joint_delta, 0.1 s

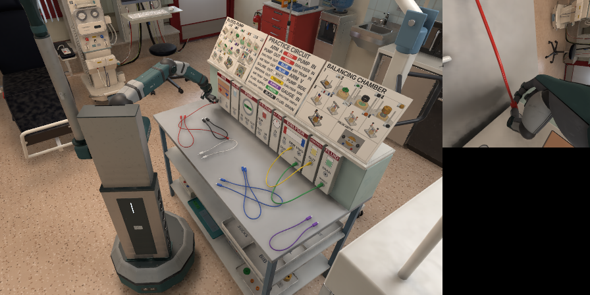R joints 36 73 58 17 -87, 642 -465 914, -2 -73 -69, 77 43 -48, 2, tips 16 33 107, 22 55 110, 7 45 62. Torso joints 772. Base. Camera -1135 -427 1978, 77 -3 -64, -4 -100 0

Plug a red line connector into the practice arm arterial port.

R501502492514468498t500506496i499487491m500500501 B500500500
